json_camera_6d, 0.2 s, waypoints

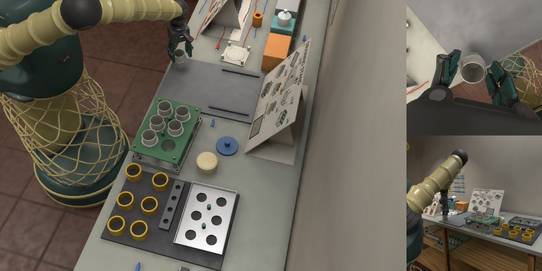R -100 -354 1799, 0 58 82, -91 35 -24, 65. Camera 1354, -1 -58 -82
{"arm": {"position": [-0.100, -0.354, 1.799], "rotation": [0.422, 0.738, -0.526, -0.907, 0.347, -0.241], "gripper": 0.065}}

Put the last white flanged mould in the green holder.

{"arm": {"position": [-0.101, -0.351, 1.803], "rotation": [0.422, 0.739, -0.526, -0.907, 0.347, -0.240], "gripper": 0.065}}
